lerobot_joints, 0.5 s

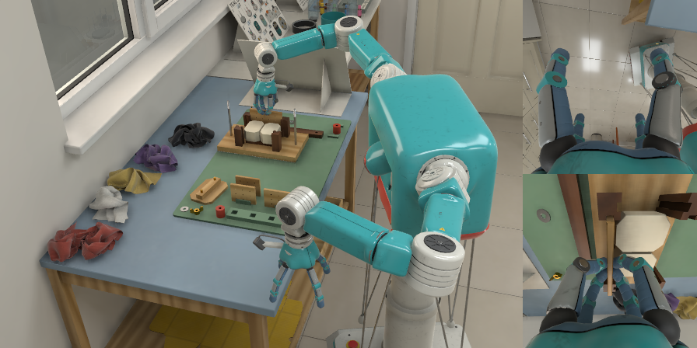R joints 46 95 -51 92 98 -77 -13, 417 -563 128, 6 0 -100, 92 38 5, 8, tips 0 -11 123, 11 0 122, 0 11 123, -11 0 122. L joints 66 92 -52 117 -77 93 -18, 384 397 217, 0 0 -100, 51 -86 0, 126, tips 0 73 123, 73 0 123, 0 -73 123, -73 0 123. Torso joints 402. Base. Camera 460 1419 1224, -1 -82 -57, -100 5 -6
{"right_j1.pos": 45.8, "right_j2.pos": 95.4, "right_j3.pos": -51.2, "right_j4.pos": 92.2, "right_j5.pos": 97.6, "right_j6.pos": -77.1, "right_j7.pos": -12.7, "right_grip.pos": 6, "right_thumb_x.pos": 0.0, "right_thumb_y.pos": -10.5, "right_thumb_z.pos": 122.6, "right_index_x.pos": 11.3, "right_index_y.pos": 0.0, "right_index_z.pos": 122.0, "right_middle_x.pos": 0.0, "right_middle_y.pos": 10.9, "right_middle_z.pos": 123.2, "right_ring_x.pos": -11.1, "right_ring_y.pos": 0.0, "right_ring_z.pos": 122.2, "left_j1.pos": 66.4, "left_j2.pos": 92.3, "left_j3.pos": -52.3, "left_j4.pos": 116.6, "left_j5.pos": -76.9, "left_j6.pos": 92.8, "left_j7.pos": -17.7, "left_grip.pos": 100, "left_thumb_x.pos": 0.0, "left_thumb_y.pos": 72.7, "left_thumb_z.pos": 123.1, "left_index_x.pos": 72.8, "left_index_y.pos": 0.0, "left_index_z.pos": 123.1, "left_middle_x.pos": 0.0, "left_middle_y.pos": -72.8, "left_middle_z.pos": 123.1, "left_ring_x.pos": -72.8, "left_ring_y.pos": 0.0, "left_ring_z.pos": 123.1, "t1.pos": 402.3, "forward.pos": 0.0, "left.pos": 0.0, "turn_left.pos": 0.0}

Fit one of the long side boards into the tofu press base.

{"right_j1.pos": 44.9, "right_j2.pos": 94.8, "right_j3.pos": -51.5, "right_j4.pos": 92.3, "right_j5.pos": 97.0, "right_j6.pos": -75.8, "right_j7.pos": -12.5, "right_grip.pos": 0, "right_thumb_x.pos": 0.0, "right_thumb_y.pos": 3.6, "right_thumb_z.pos": 114.4, "right_index_x.pos": -6.7, "right_index_y.pos": -1.0, "right_index_z.pos": 111.0, "right_middle_x.pos": 0.0, "right_middle_y.pos": -12.3, "right_middle_z.pos": 107.9, "right_ring_x.pos": 9.3, "right_ring_y.pos": 0.0, "right_ring_z.pos": 108.7, "left_j1.pos": 66.4, "left_j2.pos": 92.2, "left_j3.pos": -52.3, "left_j4.pos": 116.6, "left_j5.pos": -76.9, "left_j6.pos": 92.8, "left_j7.pos": -17.7, "left_grip.pos": 100, "left_thumb_x.pos": 0.0, "left_thumb_y.pos": 72.7, "left_thumb_z.pos": 123.1, "left_index_x.pos": 72.8, "left_index_y.pos": 0.0, "left_index_z.pos": 123.1, "left_middle_x.pos": 0.0, "left_middle_y.pos": -72.8, "left_middle_z.pos": 123.1, "left_ring_x.pos": -72.8, "left_ring_y.pos": 0.0, "left_ring_z.pos": 123.1, "t1.pos": 402.4, "forward.pos": 0.0, "left.pos": 0.0, "turn_left.pos": 0.0}
